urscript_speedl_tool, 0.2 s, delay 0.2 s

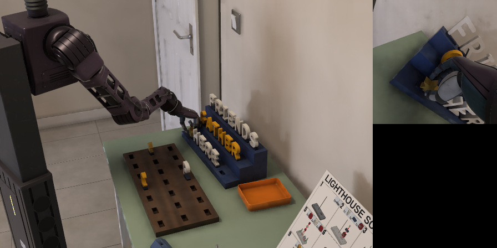R -23 1002 1758, 12 99 -7, 94 -10 33, 23, tips 13 21 104, 20 57 105, 5 56 105, -8 34 55, -18 33 49. Base. Camera 1063, -2 48 87, 100 4 0

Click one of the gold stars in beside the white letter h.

speedl(in_tool([-0.005, 0.009, -0.083, 0.00, 0.00, 0.00]), a=5)
rq_move(173)
set_thumb([0.000, 0.000, 0.000])
set_index([0.000, 0.000, 0.000])
set_middle([0.002, 0.007, -0.001])
set_ring([0.000, 0.000, 0.000])
set_little([0.000, 0.000, 0.000])
set_base([0.000, 0.000, 0.00])
